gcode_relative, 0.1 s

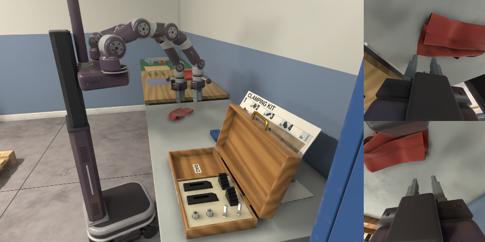R 560 -129 100, -1 0 -100, 90 44 -1, 35. L 504 -1 68, 1 0 -100, -90 -44 0, 35. Base. Camera -162 -1335 572, 41 82 -40, 89 -46 -1

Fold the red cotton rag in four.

T2 G91 G1 X2.6 Y1.2 Z-13.9
